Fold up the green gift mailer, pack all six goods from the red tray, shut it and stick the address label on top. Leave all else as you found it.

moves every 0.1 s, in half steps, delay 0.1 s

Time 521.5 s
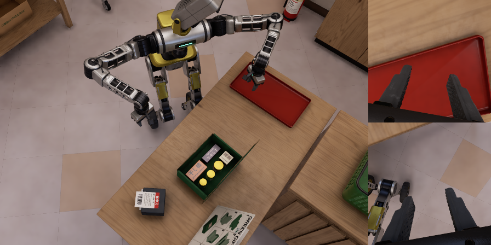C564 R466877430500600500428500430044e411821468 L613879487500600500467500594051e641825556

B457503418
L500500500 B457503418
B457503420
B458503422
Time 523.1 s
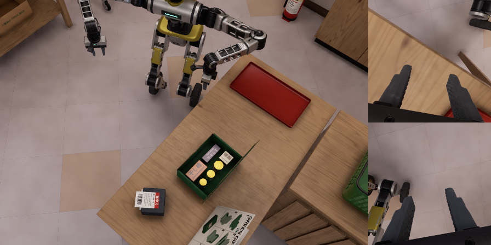C564 R400877531500600500401500488044e381821601 L552879487500600500531501595051e615825524

B528500482
B538499474
R498502501 L497500497 B547499467
B555498462
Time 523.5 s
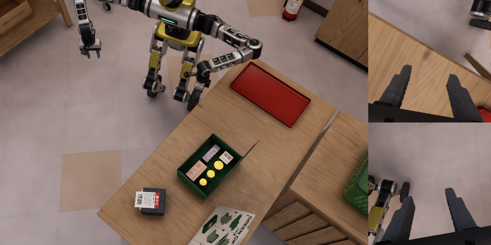C564 R392877526500600500400500494044e377821597 L541879473499600500537500593051e607825509

B561498458
B565497455
B566497454
B566497454
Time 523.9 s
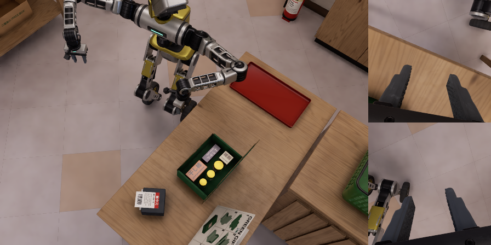C564 R374877517500600500400500507044e369821590 L514879445500600500548500588051e586825474

B564497455
B560498458
B554498463
B546499468
